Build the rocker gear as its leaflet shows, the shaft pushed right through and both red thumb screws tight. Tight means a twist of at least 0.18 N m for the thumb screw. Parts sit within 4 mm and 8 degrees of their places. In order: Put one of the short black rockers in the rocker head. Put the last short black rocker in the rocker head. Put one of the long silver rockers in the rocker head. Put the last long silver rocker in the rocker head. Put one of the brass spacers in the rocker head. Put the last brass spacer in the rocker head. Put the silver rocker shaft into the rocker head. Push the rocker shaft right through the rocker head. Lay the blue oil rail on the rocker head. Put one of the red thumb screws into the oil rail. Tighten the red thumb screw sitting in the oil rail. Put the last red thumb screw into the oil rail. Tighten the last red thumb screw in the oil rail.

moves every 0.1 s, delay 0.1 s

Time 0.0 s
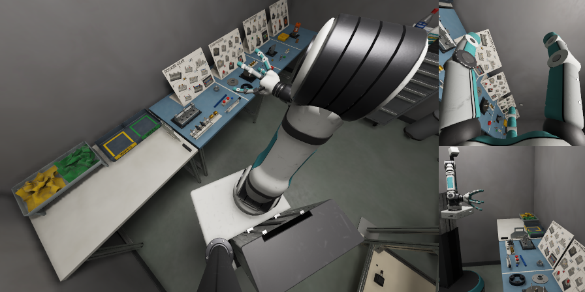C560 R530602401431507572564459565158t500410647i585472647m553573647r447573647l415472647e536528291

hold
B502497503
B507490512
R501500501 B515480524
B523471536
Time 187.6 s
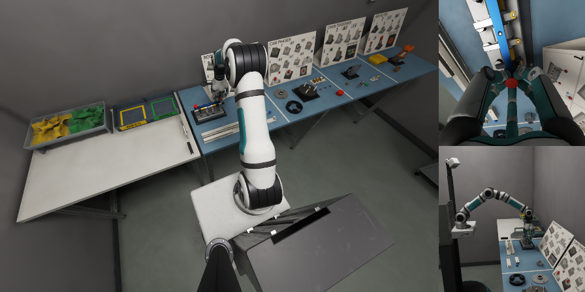C560 R498667433500600500582500557020t500483646i517495646m511514646r490515647l483495647e515559344

R500501499501554501500t503518489
R500501499501553501500t503518489
R500501499500553500500t503518490
R500501499500553500500t503518490
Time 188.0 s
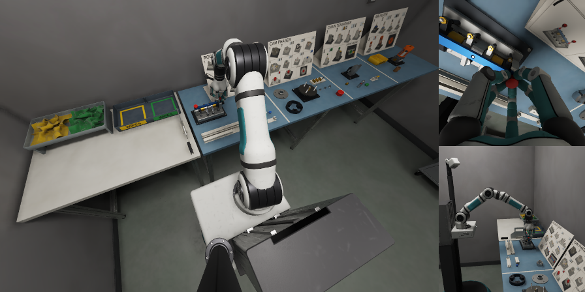C560 R497667434500600500600500492020t500483646i517495646m511514647r490515647l483495647e515559344

R500501499500553500500t503518490
R500501499500550501500t502512494i489504495m489488492r509485491l516505491
R500501499500541501500t500503498i497501498m497497498r502496498l504501498
R500501499500529500500t500499500i500500499m500501500r499500500l499500500
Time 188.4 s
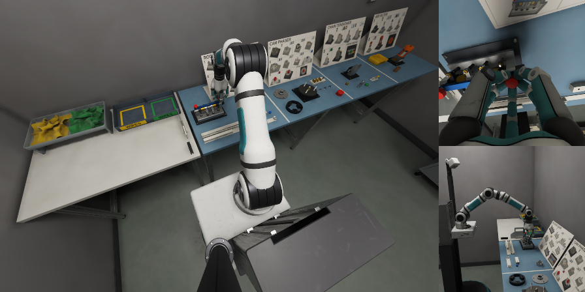C560 R497667434500600500567500425020t500483647i518495646m511514647r490515647l483495647e515559344

R500501499500515500500i501500500r499500500
Rm500501500r499500500
R500501499500501500500t500499500i501500500r499500500l499499500
Rt500496499i503499499m501502499r498503499l496498499
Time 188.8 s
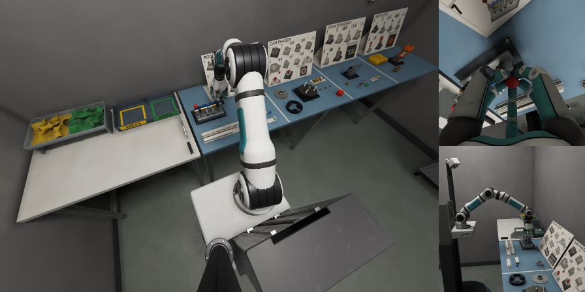C560 R497667433500600500545500411024t500481647i519494647m513516647r489517647l482495647e515559344

Rt500492499i507498499m503505499r496505499l492497499
R501499499t500494500i507498500m503506499l494498500
Ri503499501m502504500
R501498499501489500500m500501500r499501500
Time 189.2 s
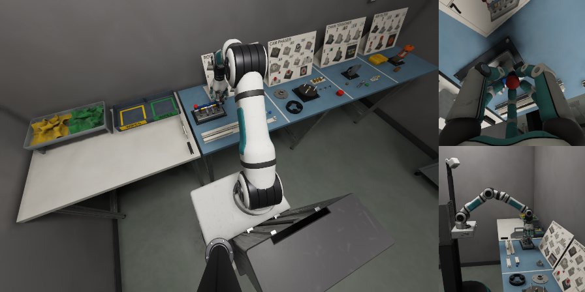C560 R497668433500600500544500410036t500474646i526492646m515521646r485521646l475492646e515559344

R501499499501468500500
R501499499500453500500
R501499499500448500500
R501499500500448500500
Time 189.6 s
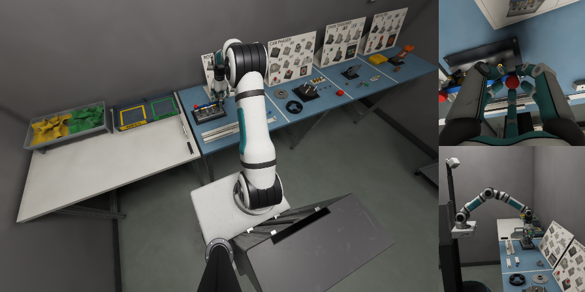C560 R497668433500600500576500435037t500473647i525492647m515521646r485521646l475492647e515559344

R501499499500447500500
R500499499500447500500
R500499499500447500500
R501499500500447500500
